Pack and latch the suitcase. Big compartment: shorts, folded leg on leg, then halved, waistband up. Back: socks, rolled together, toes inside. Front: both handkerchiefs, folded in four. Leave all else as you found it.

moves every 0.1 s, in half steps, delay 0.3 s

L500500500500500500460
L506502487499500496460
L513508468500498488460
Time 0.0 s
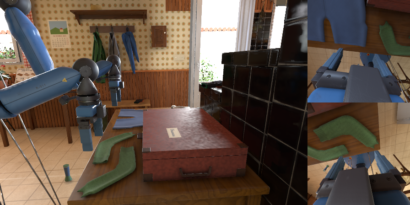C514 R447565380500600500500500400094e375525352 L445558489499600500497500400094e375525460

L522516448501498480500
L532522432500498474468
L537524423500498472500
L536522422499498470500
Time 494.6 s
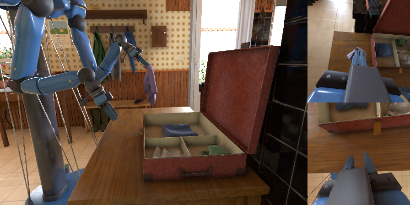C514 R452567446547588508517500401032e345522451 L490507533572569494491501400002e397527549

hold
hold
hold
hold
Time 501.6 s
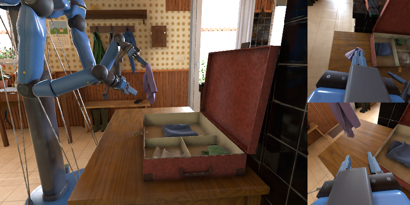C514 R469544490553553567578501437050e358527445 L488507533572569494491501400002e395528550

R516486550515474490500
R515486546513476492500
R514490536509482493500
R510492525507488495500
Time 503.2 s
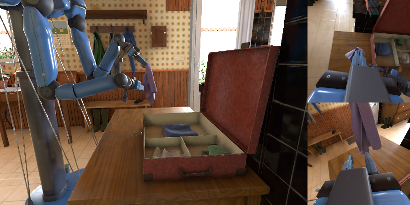C514 R478543517535533588593499464036e379530446 L488507533572569494491501400002e395528550

R519518542
R516516540
R513512530
R509508521
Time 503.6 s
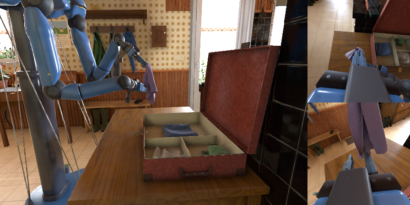C514 R482547527536534587592499462036e384530448 L488507533572569494491501400002e395528550

R504504510
hold
hold
hold
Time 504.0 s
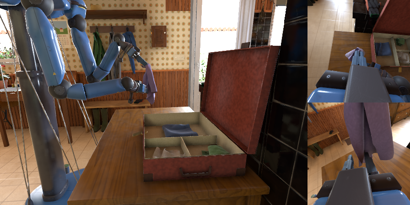C514 R484550533536534587593499462036e389529450 L488507533572569494491501400002e395528550

R500500500
hold
hold
hold
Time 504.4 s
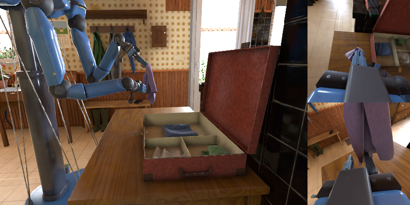C514 R484550533536534587592499462036e389529450 L488507533572569494491501400002e395528550

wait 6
R500500500500500500464
hold
hold
hold
hold
hold
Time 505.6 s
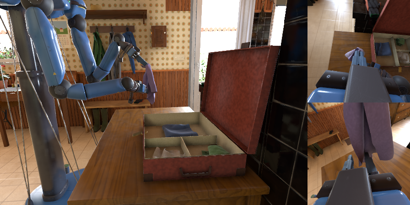C514 R485550533536534587592499462036e389529450 L488507533572569494491501400002e395528550

hold
hold
hold
hold
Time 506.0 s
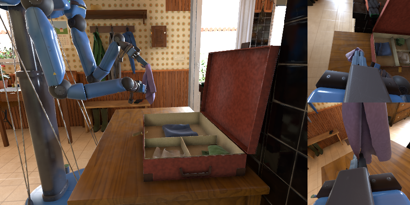C514 R485550533536534587592499462006e389529450 L488507533572569494491501400002e395528550

hold
hold
hold
hold
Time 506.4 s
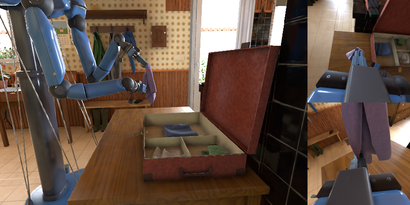C514 R485550533536534587592499462006e389529450 L488507533572569494491501400002e395528550

hold
hold
hold
R496498499498506500500 L497502507
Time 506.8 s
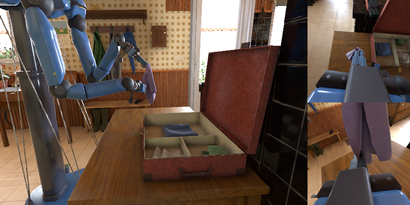C514 R485550533536534587592499462006e389529450 L488507533572569494491501400002e395528550

R493496495496512503500 L496508513
R491492491495518505500 L493512519500498500500
R488492490495522505500 L490514524
R488492490493522505500 L490516524500498500500
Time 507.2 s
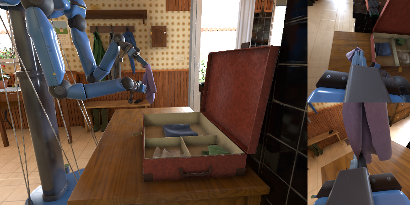C514 R484550533538535586592499460006e388529450 L488507534572569494491501400002e395528550

R488492488493522505500 L490516524
R490492487493522505500 L492516526500498500500
R488494488493524505500 L492516526
R488492490493524505500 L490516524500498502500
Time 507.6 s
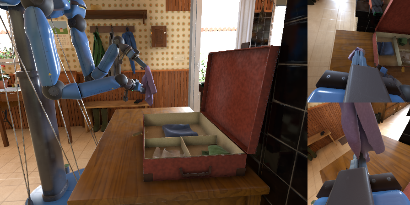C514 R482549530548540578585500447006e382530447 L486510539572569495492501400002e390529552

R488492490493522505500 L490516524
R488492488493522505500 L490518526
R488492488495524507500 L492518526500498500500
R488492490497524509500 L489518522498496502500
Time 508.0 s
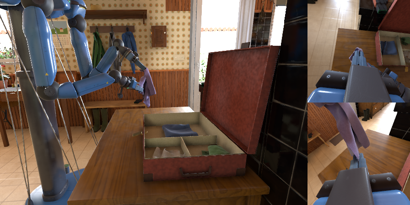C514 R480547528559547566574500433006e378530445 L484514544572570496493501400002e385529553

R491492491500522510500 L488522516496496503500
R491492495502522512500 L488524512494498501500
R491490497504520512500 L485524510492498501500
R491492497504520512500 L485524510492496503500
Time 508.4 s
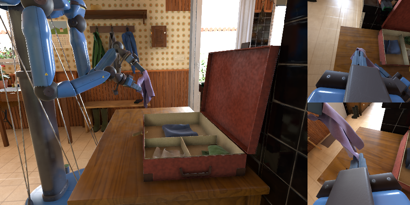C514 R477545525567552553561500421006e377530443 L482518549571570497495500400002e380530554

R491494497504520514500 L485524510492496503500
R491492497504520514500 L487524510492496503500
R490492498504520514500 L487526510492496503500
R490494498504520514500 L485526510492496501500
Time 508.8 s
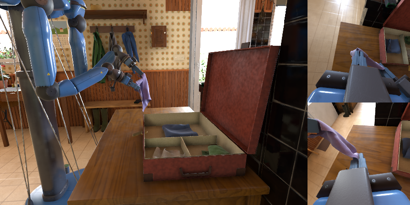C514 R475544524570557543548507412006e379530444 L479523552570571494497495400002e373530554

R490492500504520512500 L485524510492498501500
R491490497504522512500 L485524510490498504500
R490492498504522514500 L487524510490496504500
R490492498506520513500 L487526510492496503500
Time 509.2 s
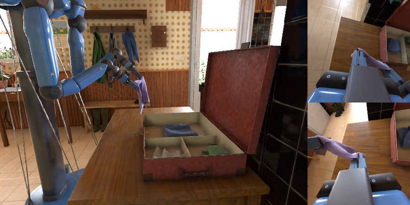C514 R473542523570563534533514407006e381530446 L476529554569572492500489401002e367529554

R491492497504520512500 L487524510492496503500
R494494499504516510500 L487520508
R494496499503510508500 L493512505496498501500
L496506501
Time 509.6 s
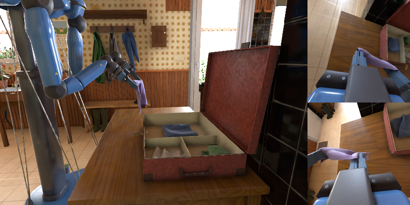C514 R470540522568569525516520403006e384530450 L473534556568573489503482402002e363529552

hold
hold
hold
hold
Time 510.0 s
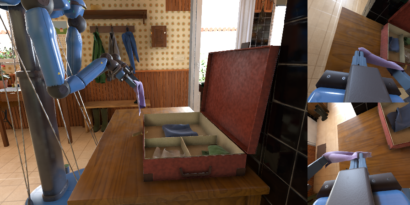C514 R469539522566572521506522403006e386529452 L471538557567573487505479402002e360528551

hold
hold
R500498500500502500500
hold
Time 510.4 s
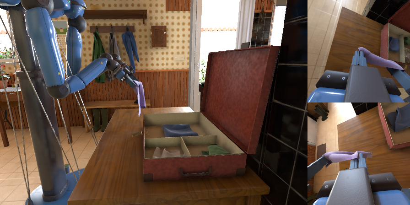C514 R469540522566572521506522403006e386529452 L471538557567573487505479402002e360528551

hold
R500500500
hold
hold
